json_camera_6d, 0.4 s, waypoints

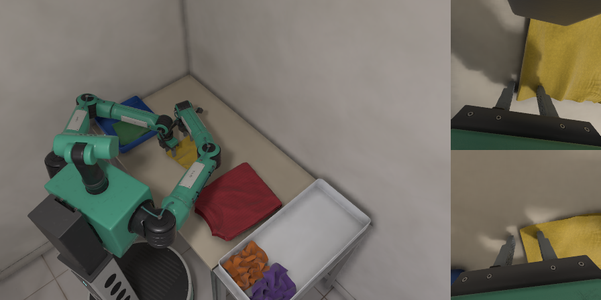R -197 -72 1995, 4 63 77, 73 52 -46, 42. L -284 11 1930, 4 64 77, 73 50 -46, 42. Base. Camera 1543, 0 -61 -79
{"right": {"position": [-0.197, -0.072, 1.995], "rotation": [0.688, -0.578, 0.439, 0.725, 0.516, -0.456], "gripper": 0.042}, "left": {"position": [-0.284, 0.011, 1.930], "rotation": [0.682, -0.579, 0.447, 0.730, 0.502, -0.463], "gripper": 0.042}, "base": [0.000, 0.000, 0.000]}

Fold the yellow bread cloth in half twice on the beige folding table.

{"right": {"position": [-0.196, -0.067, 2.000], "rotation": [0.681, -0.572, 0.457, 0.732, 0.515, -0.446], "gripper": 0.035}, "left": {"position": [-0.282, 0.016, 1.935], "rotation": [0.687, -0.573, 0.446, 0.726, 0.514, -0.457], "gripper": 0.034}, "base": [0.000, 0.000, 0.000]}
